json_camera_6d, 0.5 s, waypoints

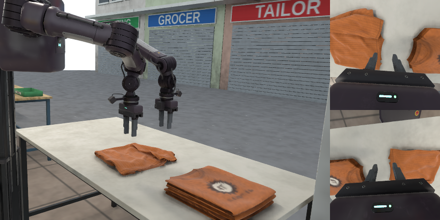R -147 94 1251, -4 98 18, -67 -17 72, 44. L 1 71 1394, -4 98 18, 67 16 -72, 43. Base. Camera 524, 5 -98 -18
{"right": {"position": [-0.147, 0.094, 1.251], "rotation": [-0.741, 0.091, -0.665, -0.670, -0.165, 0.724], "gripper": 0.044}, "left": {"position": [0.001, 0.071, 1.394], "rotation": [0.742, -0.090, 0.665, 0.670, 0.164, -0.725], "gripper": 0.043}, "base": [0.000, 0.000, 0.000]}

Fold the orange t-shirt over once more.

{"right": {"position": [-0.147, 0.093, 1.260], "rotation": [-0.740, 0.085, -0.667, -0.671, -0.158, 0.724], "gripper": 0.044}, "left": {"position": [0.001, 0.071, 1.404], "rotation": [0.740, -0.084, 0.667, 0.671, 0.157, -0.725], "gripper": 0.043}, "base": [0.000, 0.004, 0.001]}
